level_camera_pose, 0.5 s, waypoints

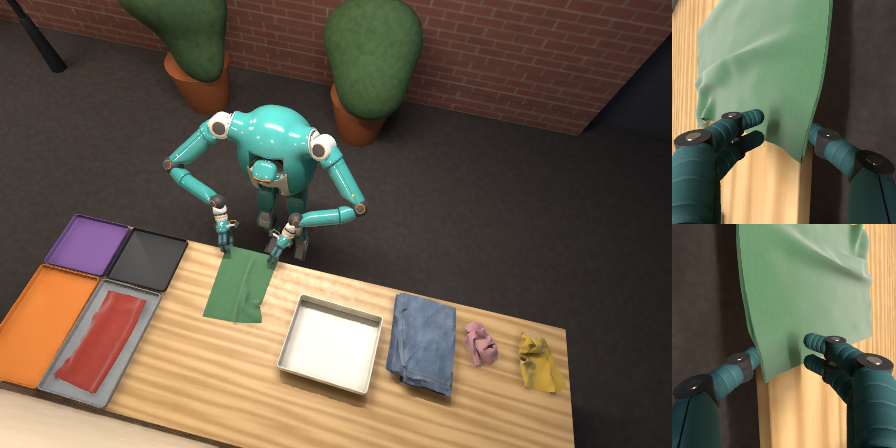R -435 1659 766, 19 70 -69, -17 -67 -72, 37, tips 0 -28 146, 12 27 147, -12 27 147. L -217 1660 714, -47 70 -54, 17 67 72, 37, tips 0 27 145, 12 -27 146, -12 -27 146. Base. Camera 2483, 5 87 48, 100 -5 0
R391915441519570431483433428037t500500500i500500500m500500500 L446915429453570446517567572037t500500500i500500500m500500500 B500500500

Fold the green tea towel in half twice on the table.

R391913439520570432482434427019t500506500i500496500m500495500 L445913427453570446517567572024t500495500i500505500m500504500 B499500500
